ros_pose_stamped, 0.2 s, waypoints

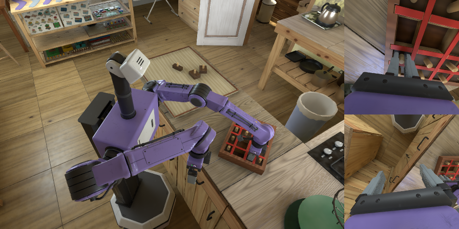R 392 -161 337, 0 0 -100, 0 100 0, 94. L 649 135 68, 0 0 -100, 18 98 0, 19. Base. Camera 424 -542 1067, -20 63 -75, 96 30 0
right_pose: {position: {x: 0.3919, y: -0.1608, z: 0.3367}, orientation: {x: 0.000, y: 1.000, z: 0.000, w: 0.000}}
right_gripper: {position: 0.0940}
left_pose: {position: {x: 0.6491, y: 0.1349, z: 0.0683}, orientation: {x: 0.091, y: 0.996, z: 0.001, w: 0.000}}
left_gripper: {position: 0.0188}
base: {forward: 0.0000, left: 0.0000, turn_left: 0.000}

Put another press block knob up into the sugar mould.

right_pose: {position: {x: 0.3920, y: -0.1607, z: 0.3367}, orientation: {x: 0.000, y: 1.000, z: 0.000, w: 0.000}}
left_pose: {position: {x: 0.6486, y: 0.1356, z: 0.0871}, orientation: {x: 0.099, y: 0.995, z: 0.001, w: -0.002}}
left_gripper: {position: 0.0335}
